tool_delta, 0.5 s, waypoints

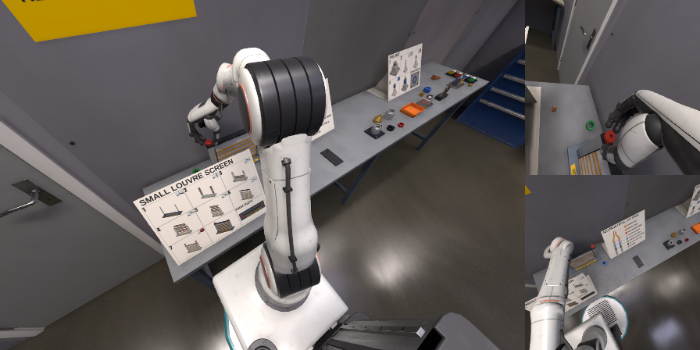R -229 544 609, 1 100 1, -98 0 21, 34, tips 21 39 177, 34 94 178, 9 95 178, -14 57 94, -30 56 84. Base. Head -34 52. Camera 778, 0 79 62, 100 0 0

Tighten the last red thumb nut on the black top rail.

R498500501499502426500t500500500i500501500m500500500r500500500l500500500 B500500500
